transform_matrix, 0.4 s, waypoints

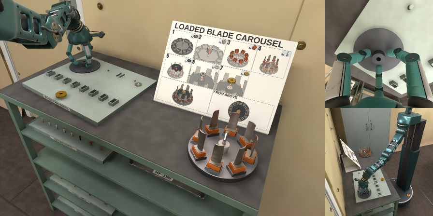R 674 214 42, 0 0 -100, -100 2 0, 46, tips 0 -31 152, 27 15 152, -27 16 152. Base. Camera -165 -396 523, 77 22 -59, 30 -95 4
matrix: -0.022 -1.000 0.002 0.674 -1.000 0.022 -0.001 0.214 0.001 -0.002 -1.000 0.042; gripper: 0.046; thumb: 0.000 -0.031 0.152; index: 0.027 0.015 0.152; middle: -0.027 0.016 0.152
base: 0.000 0.000 0.000

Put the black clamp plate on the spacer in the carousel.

matrix: -0.022 -1.000 0.003 0.674 -1.000 0.022 0.000 0.215 0.000 -0.003 -1.000 0.042; gripper: 0.037; thumb: 0.000 -0.026 0.152; index: 0.024 0.013 0.152; middle: -0.023 0.014 0.152
